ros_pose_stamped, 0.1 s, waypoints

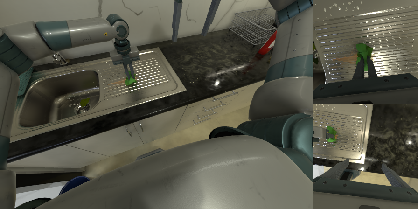R 515 -313 246, 0 0 -100, 0 -100 0, 128. L 609 -39 15, 0 1 -100, 1 -100 -1, 12. Camera 120 -25 461, 49 -18 -85, -34 -94 0
right_pose: {position: {x: 0.5152, y: -0.3128, z: 0.2457}, orientation: {x: -1.000, y: 0.000, z: 0.001, w: 0.001}}
right_gripper: {position: 0.1280}
left_pose: {position: {x: 0.6087, y: -0.0388, z: 0.0154}, orientation: {x: -1.000, y: -0.004, z: 0.000, w: 0.004}}
left_gripper: {position: 0.0116}

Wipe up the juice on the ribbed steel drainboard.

right_pose: {position: {x: 0.5155, y: -0.3126, z: 0.2457}, orientation: {x: -1.000, y: 0.000, z: 0.000, w: 0.001}}
left_pose: {position: {x: 0.6085, y: -0.0749, z: 0.0114}, orientation: {x: -1.000, y: -0.010, z: -0.001, w: -0.002}}
left_gripper: {position: 0.0068}
